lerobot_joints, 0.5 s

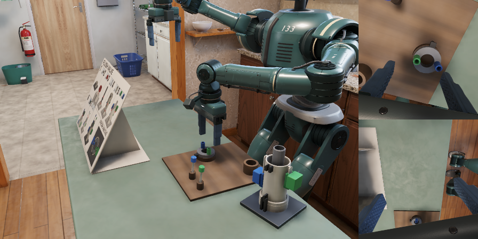R joints 119 42 -94 87 -69 106 -56, 473 -220 332, 0 1 -100, -97 -24 0, 110. L joints 84 40 -88 97 -94 89 63, 476 166 94, -1 -1 -100, 9 -100 1, 74. Torso joints 379. Base. Camera 887 956 546, -34 -85 -40, -93 38 -3
{"right_j1.pos": 118.6, "right_j2.pos": 41.5, "right_j3.pos": -94.0, "right_j4.pos": 86.8, "right_j5.pos": -68.8, "right_j6.pos": 105.7, "right_j7.pos": -56.4, "right_grip.pos": 100, "left_j1.pos": 84.4, "left_j2.pos": 39.6, "left_j3.pos": -88.1, "left_j4.pos": 97.3, "left_j5.pos": -93.8, "left_j6.pos": 88.7, "left_j7.pos": 63.1, "left_grip.pos": 67, "t1.pos": 378.9, "forward.pos": 0.0, "left.pos": 0.0, "turn_left.pos": 0.0}

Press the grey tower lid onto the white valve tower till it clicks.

{"right_j1.pos": 118.6, "right_j2.pos": 41.5, "right_j3.pos": -93.9, "right_j4.pos": 86.8, "right_j5.pos": -68.8, "right_j6.pos": 105.7, "right_j7.pos": -56.4, "right_grip.pos": 100, "left_j1.pos": 82.7, "left_j2.pos": 36.3, "left_j3.pos": -88.8, "left_j4.pos": 95.1, "left_j5.pos": -95.2, "left_j6.pos": 87.1, "left_j7.pos": 58.1, "left_grip.pos": 67, "t1.pos": 379.4, "forward.pos": 0.0, "left.pos": 0.1, "turn_left.pos": 0.0}
